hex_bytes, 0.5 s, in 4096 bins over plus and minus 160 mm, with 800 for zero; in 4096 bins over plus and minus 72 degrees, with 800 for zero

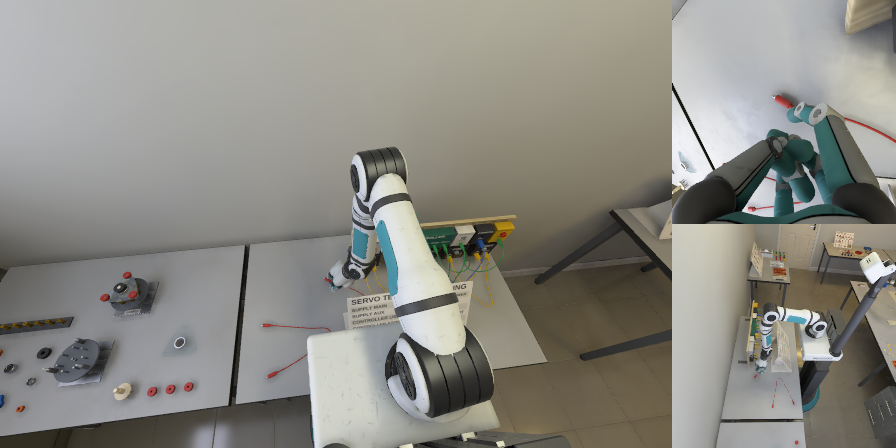R -9 1007 467, -38 90 23, 33 36 -88, 27, tips 0 32 87, 19 -7 147, -8 -8 125, -12 17 147, 18 4 102. Base. Camera 1874, 0 80 60, 100 0 0

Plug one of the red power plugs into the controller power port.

82B7E491B8347EB811CD5800800800800800800800800800800800800800800800800800800
